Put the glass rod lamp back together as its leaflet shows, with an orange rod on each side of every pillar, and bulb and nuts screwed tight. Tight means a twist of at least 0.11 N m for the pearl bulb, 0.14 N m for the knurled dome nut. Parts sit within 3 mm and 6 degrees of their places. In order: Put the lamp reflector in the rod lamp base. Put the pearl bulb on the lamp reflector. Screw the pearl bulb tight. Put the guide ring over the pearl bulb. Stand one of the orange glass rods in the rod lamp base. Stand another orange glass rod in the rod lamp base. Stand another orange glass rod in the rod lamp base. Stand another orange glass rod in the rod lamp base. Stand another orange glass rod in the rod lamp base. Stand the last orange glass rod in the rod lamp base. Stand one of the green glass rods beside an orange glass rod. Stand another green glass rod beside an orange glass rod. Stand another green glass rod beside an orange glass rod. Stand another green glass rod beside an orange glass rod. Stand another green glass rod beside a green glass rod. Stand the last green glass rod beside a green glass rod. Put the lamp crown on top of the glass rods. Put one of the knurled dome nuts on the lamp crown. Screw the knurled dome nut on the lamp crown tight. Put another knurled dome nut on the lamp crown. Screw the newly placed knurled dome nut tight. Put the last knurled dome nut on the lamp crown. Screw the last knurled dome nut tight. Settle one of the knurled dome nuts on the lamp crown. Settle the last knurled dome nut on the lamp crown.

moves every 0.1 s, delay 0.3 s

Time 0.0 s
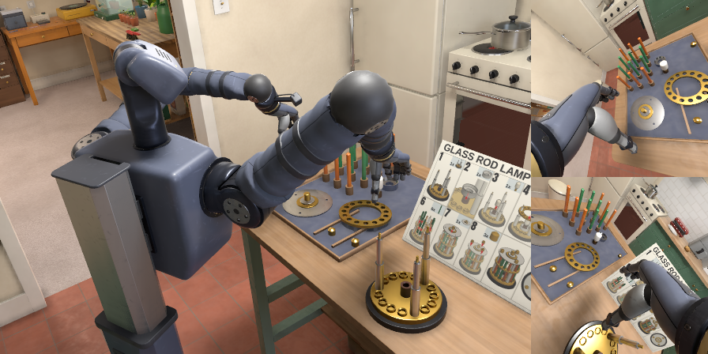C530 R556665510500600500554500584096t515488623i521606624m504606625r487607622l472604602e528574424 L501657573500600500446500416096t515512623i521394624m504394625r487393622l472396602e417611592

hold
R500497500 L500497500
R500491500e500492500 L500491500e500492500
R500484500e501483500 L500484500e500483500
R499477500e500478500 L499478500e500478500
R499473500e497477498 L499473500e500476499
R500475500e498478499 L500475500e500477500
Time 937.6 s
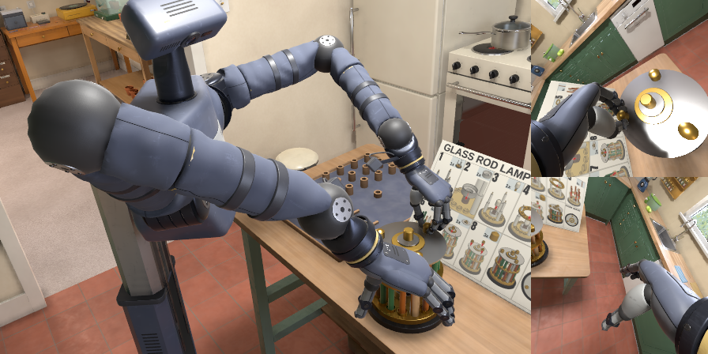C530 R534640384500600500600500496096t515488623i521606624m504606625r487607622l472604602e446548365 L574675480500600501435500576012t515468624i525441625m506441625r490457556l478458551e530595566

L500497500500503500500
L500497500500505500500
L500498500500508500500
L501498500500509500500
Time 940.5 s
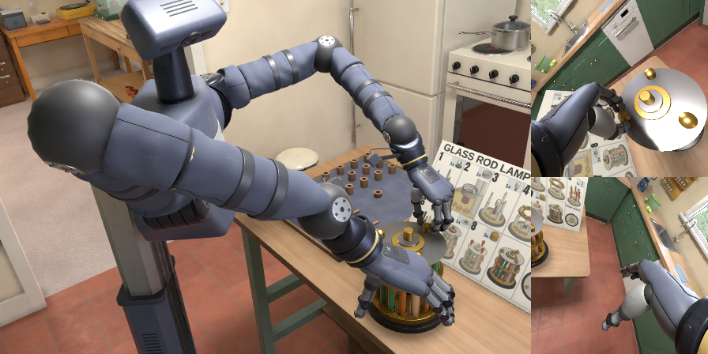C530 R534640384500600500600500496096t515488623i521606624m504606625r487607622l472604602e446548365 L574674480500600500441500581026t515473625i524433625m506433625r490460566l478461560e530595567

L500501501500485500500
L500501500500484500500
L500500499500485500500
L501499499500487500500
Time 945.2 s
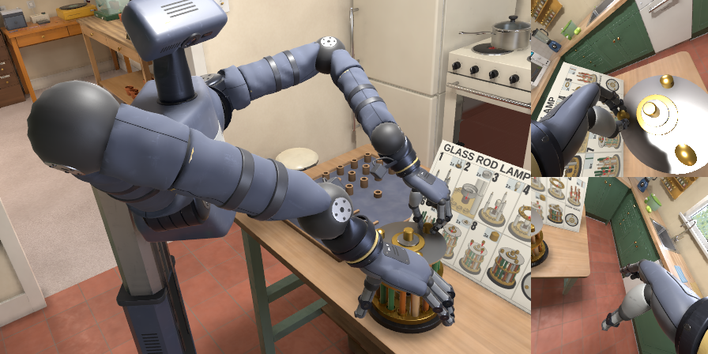C530 R534640384500600500600500496096t515488623i521606624m504606625r487607622l472604602e445548365 L574675480500600500417500555012t516468624i524440625m506442625r490458556l478459551e531596565

L499497498500507500500
L499497498500506500500
L499497498500505500500
Le500495498
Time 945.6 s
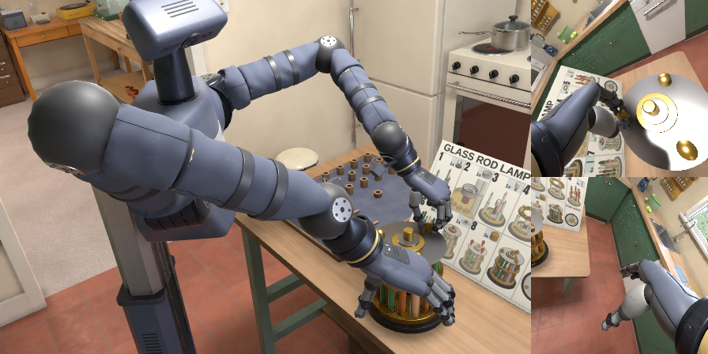C530 R534640384500600500600500496096t515488623i521606624m504606625r487607622l472604602e445548365 L574675480500600500421500562012t517468624i524440625m506442625r490457556l478459551e531595565

R500500500 Lt498476490
hold
hold
L498497498
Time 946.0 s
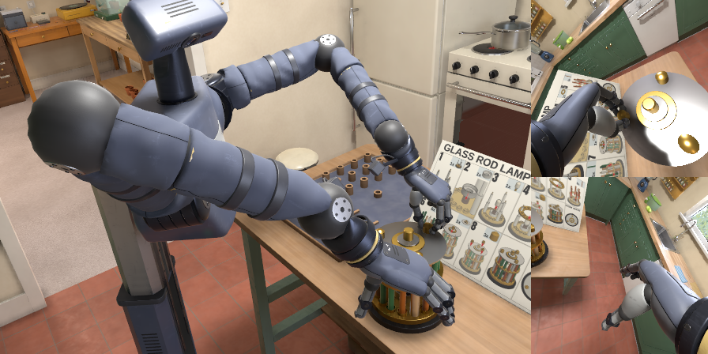C530 R534640384500600500600500496096t515488623i521606624m504606625r487607622l472604602e446548365 L575675480500600500424500565012t518468624i524439625m506442625r490457556l478459551e531594565

Lt497476490i498514494
Lt497482493i498511496m500506497
L499497498t499494498i499504499m500502499
L500498499t500501500i500499500m500499500
Lt500502500i500498500m500497500
Lt500502500i500496500m500496500
Lt500503500i500495500m500496500
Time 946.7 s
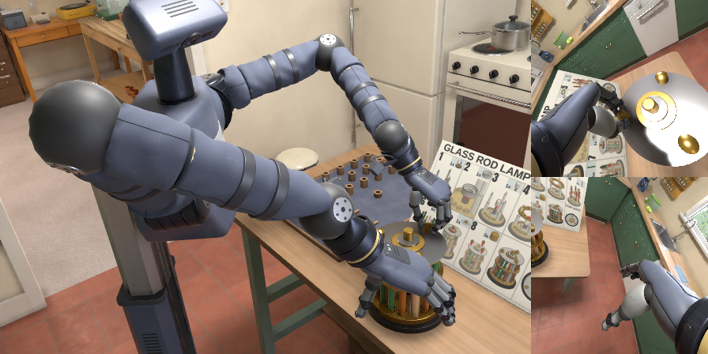C530 R534640384500600500600500496096t515488623i521606624m504606625r487607622l472604602e446548365 L575675480500600500424500565014t518470624i524439625m505442625r490457556l478459551e531594565

Lt499505500i500494500m500492500r500501502l500500503
Lt498505500r500502506l500501503
Lt498502500m501495500r500501504l501502506
Lr500501503l500501503
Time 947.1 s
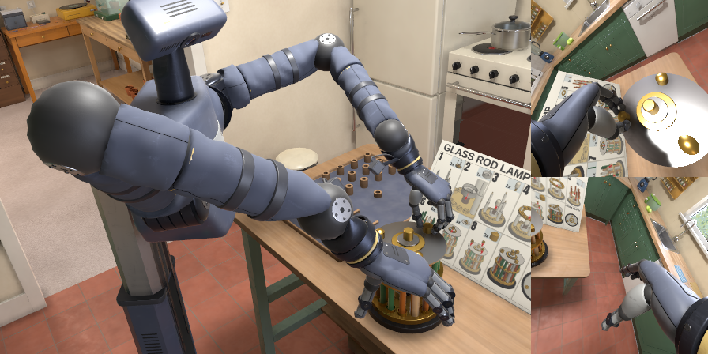C530 R534640384500600500600500496096t515488623i521606624m504606625r487607622l472604602e446548365 L575674479500600500424500565021t518473625i524435625m506438625r490457556l478459551e531594565

Lt499499500r500500502l501502503
Ll501501503
L500500500r500500502
L500499500r500500502
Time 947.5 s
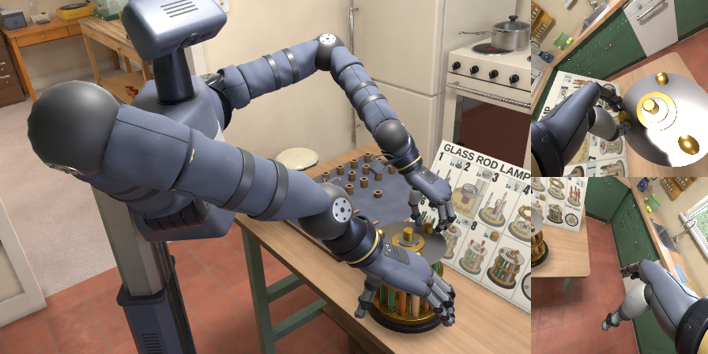C530 R534640384500600500600500496096t515488623i521606624m504606625r487607622l472604602e446548365 L575674480500600500424500565029t515475625i524431625m506432625r490459562l478461557e531594565

L500493500500499500500r500500502l500500501
L500487501500497500500r500500502
R499499500 L500480501500495500500
L500476500500494500500
L499478499500493500500r500501501
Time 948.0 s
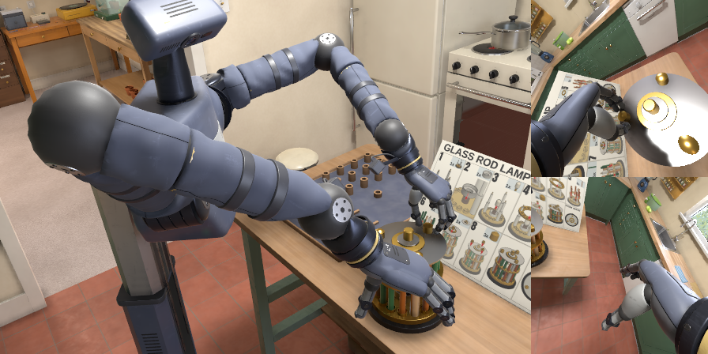C530 R534641384500600500600500496096t515488623i521606624m504606625r487607622l472604602e446548365 L575672480500600500423500564029t515475625i524431625m506432625r490459564l479461559e530592565

R500500500 L498484497500492500500
L497492493500491500500
L495497490500491500500
L494499488500489500500
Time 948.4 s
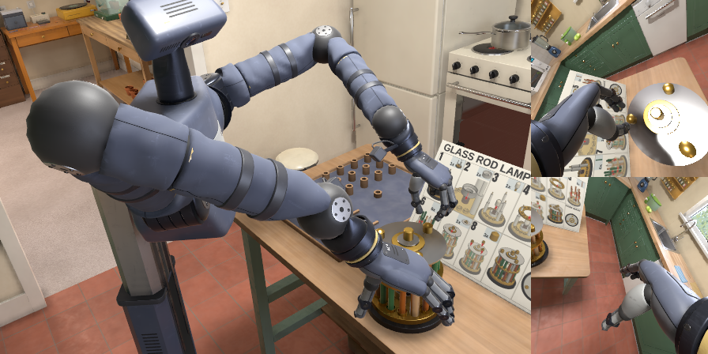C530 R534640384500600500600500496096t515488623i521606624m504606625r487607622l472604602e446548365 L574663479500600500417500556029t515475625i524431625m506432625r490460566l479461559e529588565

L493499486500487500500
L491499484500485500500e505495475
L489500483500484500500
L489500483500484500500
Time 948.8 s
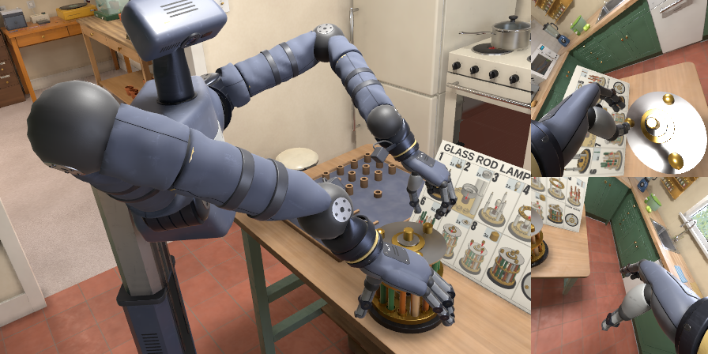C530 R534640384500600500600500496096t515488623i521606624m504606625r487607622l472604602e446548365 L572662475500600500409500542029t515475625i524431625m506432625r490460566l479461559e531587559

L490501483500484500500
L490501483501484500500
L490500483501484500500
L491499484500485500500
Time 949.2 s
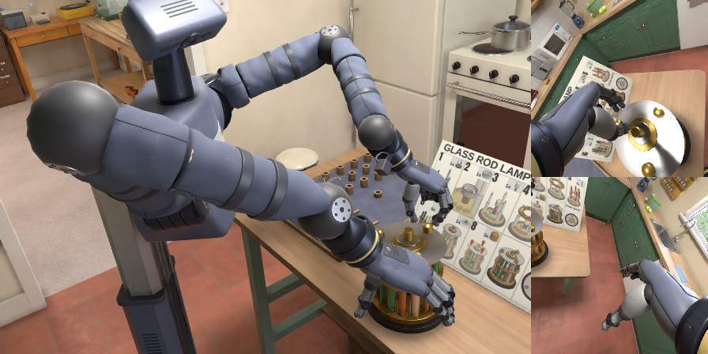C530 R534640384500600500600500496096t515488623i521606624m504606625r487607622l472604602e446548365 L569662468500600499403500523029t515475625i524431625m506432625r490460566l479461559e533586550

L491499485500486500500
L493500487500488500500
L494501489500490500500
L495505492500491500500
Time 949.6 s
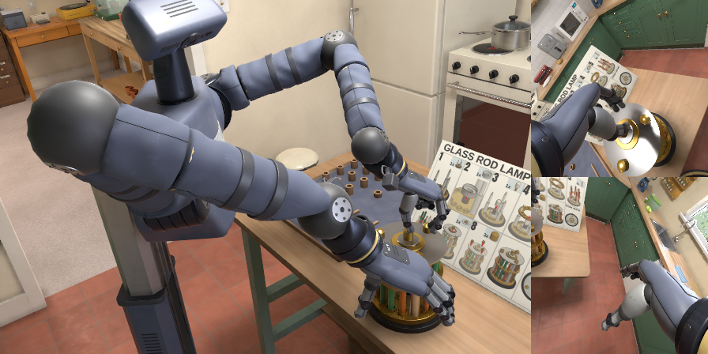C530 R534640384500600500600500496096t515488623i521606624m504606625r487607622l472604602e446548365 L564662460500600500400500496029t515475625i524431625m506432625r490460566l479461559e534586534

L497510494500492500500e501513487
L499515497500494500500e503523493
L500518499500495500500e504527497
L501517500500495500500e504528499
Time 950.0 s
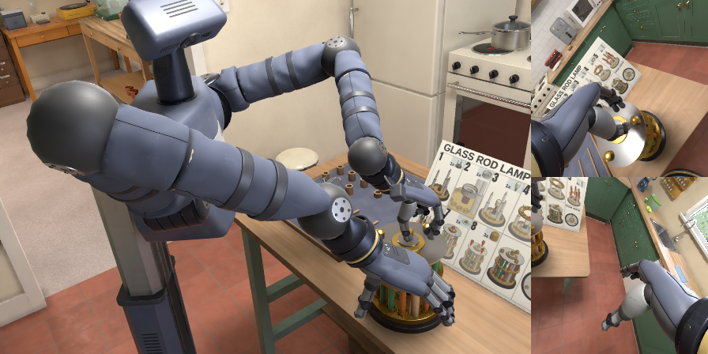C530 R534640384500600500600500496096t515488623i521606624m504606625r487607622l472604602e446548365 L562663456500600500402500482029t515475625i524431625m506432625r490460566l479461559e534587528

L501515500500496500500e503526499
L500515501500497500500e501522500
Re499502500 L499513501500497500500
L499507500e500510499
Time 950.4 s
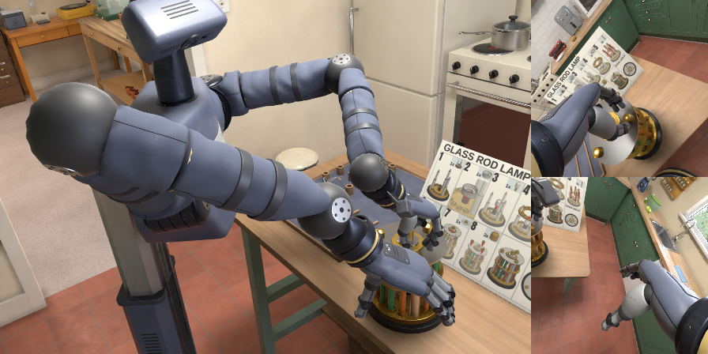C530 R534640384500600500600500496096t515488623i521606624m504606625r487607622l472604602e446548365 L562670455500600500404500473029t515475625i524431625m506432625r490460566l479461559e536601526

hold
L500502501
hold
hold
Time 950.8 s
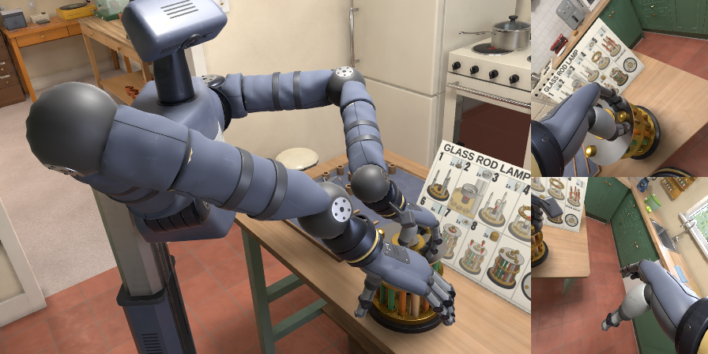C530 R534640384500600500600500496096t515488623i521606624m504606625r487607622l472604602e445549365 L562675455500600500405500470029t515475625i524431625m506432625r490460566l479461559e536605525

L499500500
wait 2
L499500500t500495500i500504500m500503501e500504501
Li500505500m500504501
Lt500495500i500505500m500505500
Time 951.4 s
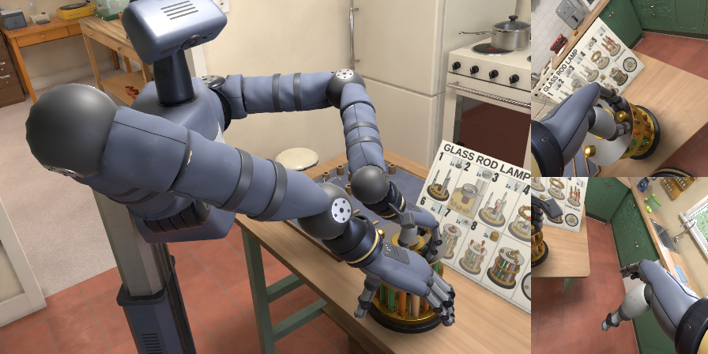C530 R534640384500600500600500496096t515488623i521606624m504606625r487607622l472604602e445549365 L562675455500600500405500470029t515475625i524431625m506432625r490460566l479461559e536606526

L500500500t500495500i500505500m500506500
Lt500495500i500505500m500506500
Lt500500499i500505500m500505500
Lt500498499i500501500m500502499
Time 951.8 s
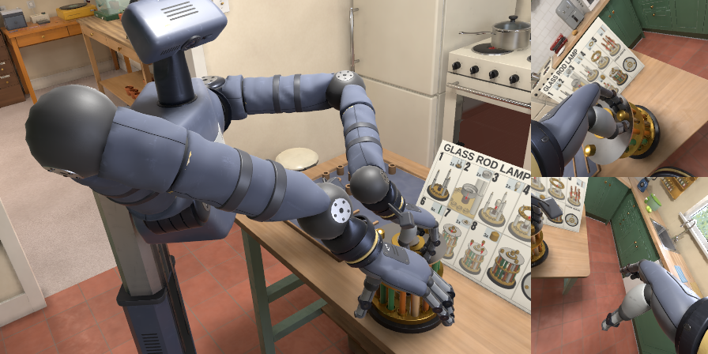C530 R534640384500600500600500496096t515488623i521606624m504606625r487607622l472604602e445549365 L561675455500600500405500470020t515471625i524436625m506436625r490460566l479461559e536607526

Lt501488496i499504498m499505497r500499499l500499499
Lt502478493i498508497m499509496r500500497l501499498
Lt503472490i498512496m499512495l501500497
Lm500512495r500500497l501500497
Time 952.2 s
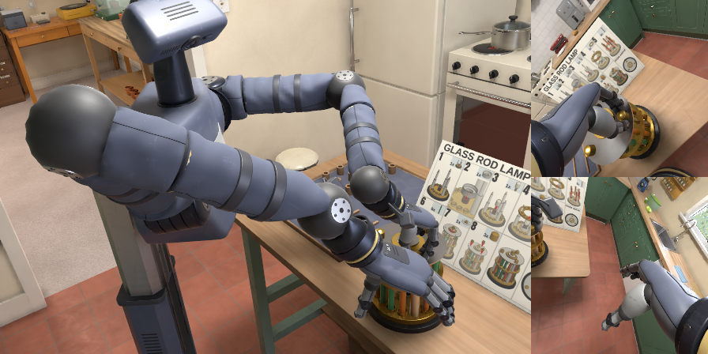C530 R534640384500600500600500496096t515488623i521606624m504606625r487607622l472604602e445549365 L562675455500600500405500470016t515470624i524439625m506439625r490460566l479461559e536606526

Lt502475491i498512496r500500497
Lm500512494r500500497l500500498
Lr500500497l500500498
hold
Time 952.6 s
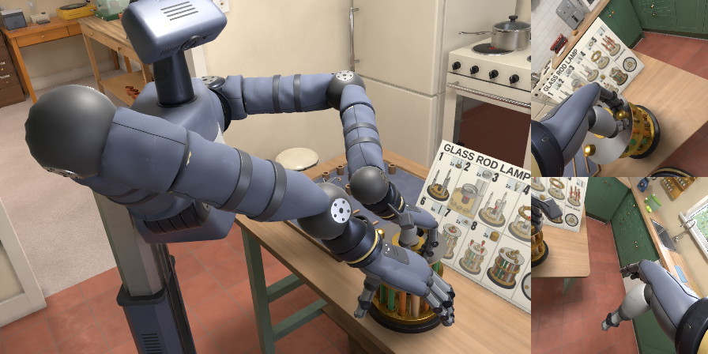C530 R534640384500600500600500496096t515488623i521606624m504606625r487607622l472604602e445549365 L561675455500600500405500470013t516468624i524440625m506440625r490460562l479461556e536607526

Lt501475490r500499497l500499498
hold
hold
Lr500499498l500499499
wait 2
L500499500500502500500r500499499l500499499
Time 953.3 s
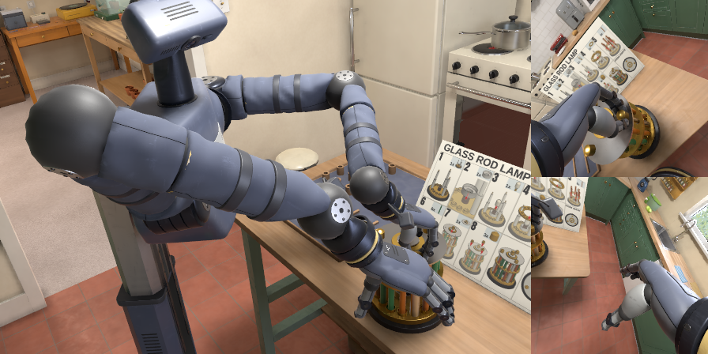C530 R534640384500600500600500496096t515488623i521606624m504606625r487607622l472604602e445549365 L561675455500600500405500470013t516468624i524440625m507440625r490459557l479459552e536607526

L500498501500504500500
L500498501500506500500
L500498501500507500500
L499498501500506500500
L499498500500505500500e501502505
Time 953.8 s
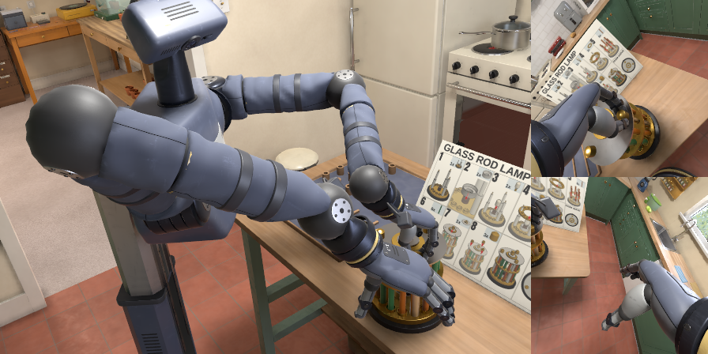C530 R534640384500600500600500496096t515488623i521606624m504606625r487607622l472604602e445549365 L561675455500600500403500475013t516468624i524440625m507440625r490458556l478458551e536606527

hold
Lt498476491m499511495r499499499
hold
hold
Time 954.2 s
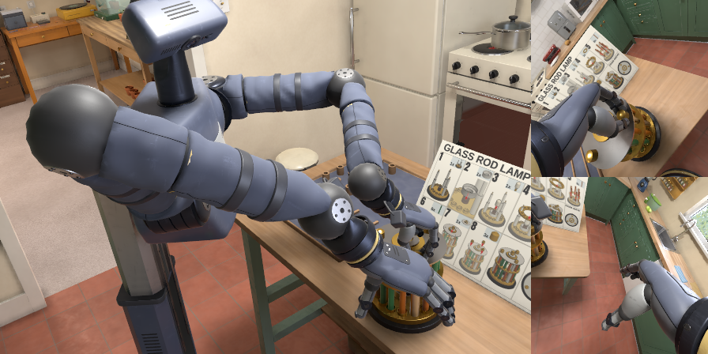C530 R534640384500600500600500496096t515488623i521606624m504606625r487607622l472604602e445549365 L561675455500600500402500482013t517468624i523439626m507440625r490458556l478458551e536606529

L499498500500502500500
L499498500500504500500
L499498500500506500500
L499497500500507500500
L500498499500507500500
L500498499499505500500t497476491i498513495
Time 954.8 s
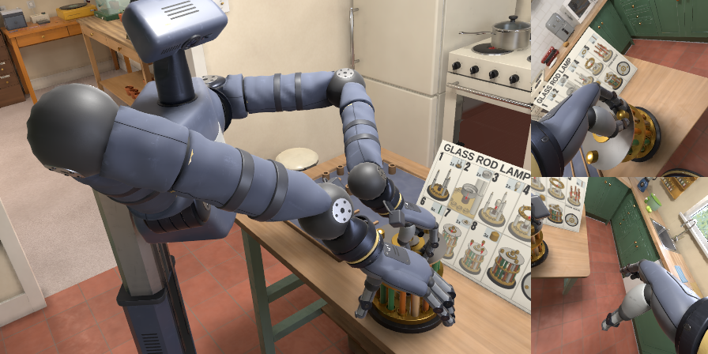C530 R534640384500600500600500496096t515488623i521606624m504606625r487607622l472604602e445549365 L561675455500600500401500485013t517468624i523439626m506440625r490457556l478458551e536606530

hold
L500498499500501500500
R499500499
hold
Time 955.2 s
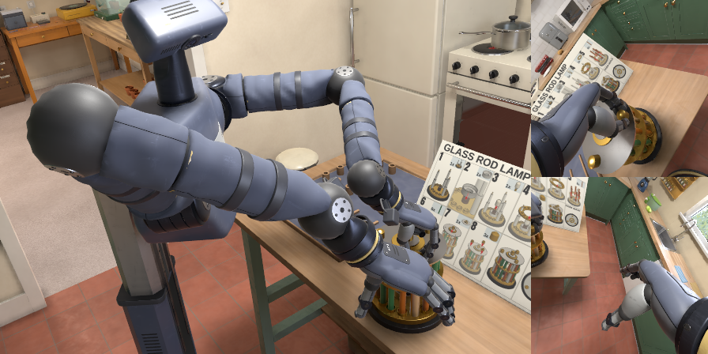C530 R534640384500600500600500496096t515488623i521606624m504606625r487607622l472604602e445549365 L561675455500600500400500493013t517468624i523439626m506440625r490457556l478458551e537606532

hold
hold
Lt498469486i498517493m499513493
R500500500 Lt498467485m499514493
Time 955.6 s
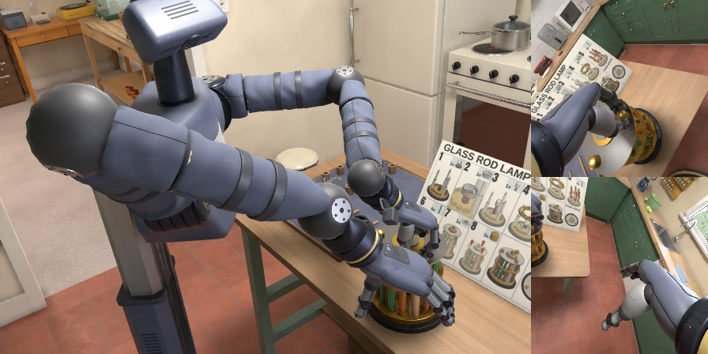C530 R534640384500600500600500496096t515488623i521606624m504606625r487607622l472604602e445549365 L561675455500600500400500494013t516468624i523439625m506441625r490457556l478458551e537606532

Li498518493
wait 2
L499497499500502500500
L499497499500504500500
L500497500500506500500t503468485i495515493m501515492
L500497500500508500500
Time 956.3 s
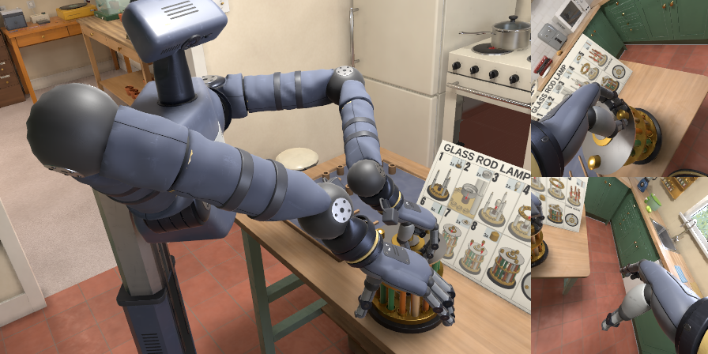C530 R534640384500600500600500496096t515488623i521606624m504606625r487607622l472604602e445549365 L561675455500600500400500494011t513467624i525441625m505441625r490457556l478458551e537606532

L500497500499507500500
L500498500499504500500
L500498499500502500500
hold
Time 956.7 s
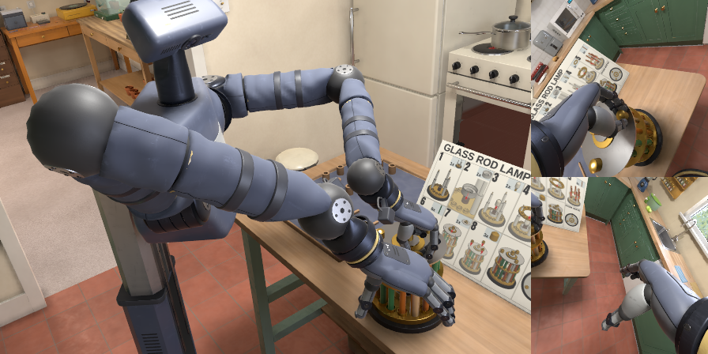C530 R534640384500600500600500496096t515488623i521606624m504606625r487607622l472604602e445549365 L561675455500600501400500502011t514467624i524440625m505440625r490457556l478458551e537605533

hold
L499498500500502500500
L499498500499504500500
L500498500499506500500
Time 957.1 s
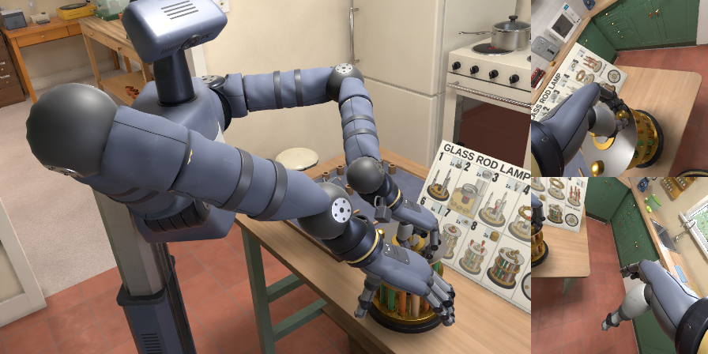C530 R534640384500600500600500496096t515488623i521606624m504606625r487607622l472604602e445549365 L561675455500600500400500506011t515467624i524440625m506441625r490457556l478458551e537605534

L500498499500508500500
L500498499500507500500t500469485i497518492
L500497499500505501500
hold
